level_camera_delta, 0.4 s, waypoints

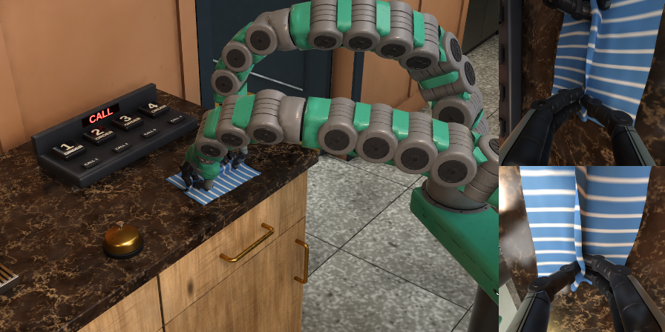R -53 889 1454, 0 100 0, -74 0 67, 0, tips 0 -8 147, 12 5 147, -12 5 148. L -145 885 1355, -26 83 49, 67 52 -53, 0, tips 0 6 147, 12 -7 147, -12 -7 148. Camera 907, -1 53 85, 100 1 0

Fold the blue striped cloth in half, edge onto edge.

R496486504502500504500t500513495i500492496m500492496 L497485503502500503500t500486493i500509496m500510495
